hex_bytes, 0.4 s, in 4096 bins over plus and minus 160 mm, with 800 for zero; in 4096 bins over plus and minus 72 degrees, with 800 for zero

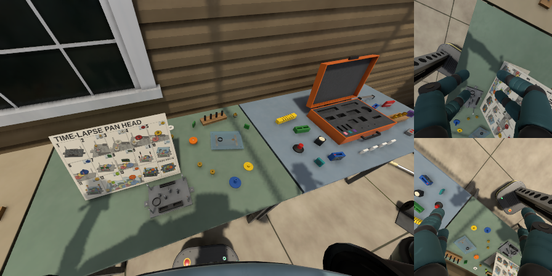R 452 236 144, 0 100 0, -51 0 -86, 112, tips 19 -66 131, 19 66 131, -19 66 131, -19 -66 131. L -485 302 67, 0 100 0, -64 0 77, 40, tips 19 28 131, 19 -28 131, -19 -28 131, -19 27 131. Base. Head -5 50. Camera 674, 0 77 64, 100 0 0

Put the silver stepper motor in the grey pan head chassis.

8007FE8018008008000008008008008008008008008008008008008007FE800800800800800A368008008008008008008008008008008008008A16DD908800800
